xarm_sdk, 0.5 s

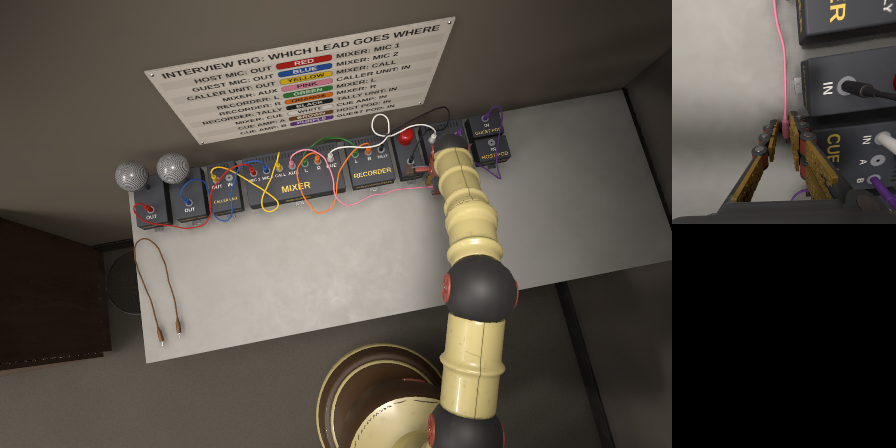R 735 -9 21, 2 -8 -100, 98 20 1, 18. Base. Camera 327 219 1294, 21 3 -98, 11 -99 -1
arm.set_servo_cartesian([735.0, -9.4, 21.3, 179.6, 4.6, 101.7])
arm.set_gripper_position(114)
base.move(0.0, 0.0, 0.0)

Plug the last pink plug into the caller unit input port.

arm.set_servo_cartesian([734.0, -9.5, 19.6, 179.8, 4.8, 101.6])
arm.set_gripper_position(0)
base.move(0.0, 0.1, 0.0)
